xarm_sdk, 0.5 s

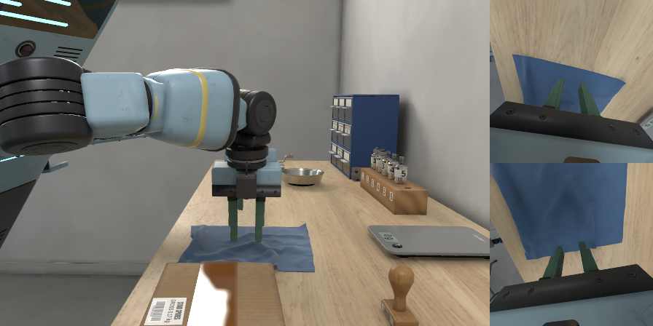R 605 -114 57, 0 11 -99, 100 1 0, 30. L 609 98 57, -1 -9 -100, 100 0 -1, 30. Camera 617 -848 286, -2 99 -15, 100 2 1
right.set_servo_cartesian([604.8, -113.8, 57.3, -179.9, -6.4, 90.3])
right.set_gripper_position(233)
left.set_servo_cartesian([608.9, 98.2, 56.7, -179.7, 5.4, 90.3])
left.set_gripper_position(229)

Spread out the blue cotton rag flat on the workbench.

right.set_servo_cartesian([603.4, -116.4, 34.0, -180.0, -6.3, 89.6])
left.set_servo_cartesian([609.7, 97.9, 33.1, -179.9, 5.5, 89.4])
